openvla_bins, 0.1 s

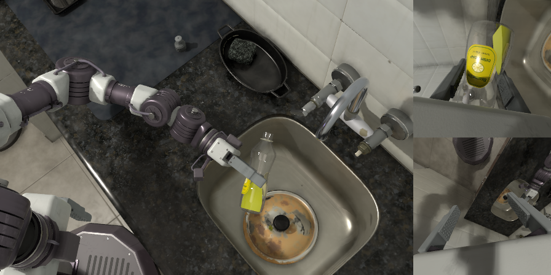R -191 170 629, 10 38 92, 11 -92 37, 104. L 130 104 1012, 78 60 -20, 19 8 98, 64. Camera 1935, -11 -38 -92

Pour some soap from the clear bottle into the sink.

128 128 128 128 128 128 255 128 128 128 128 128 128 133
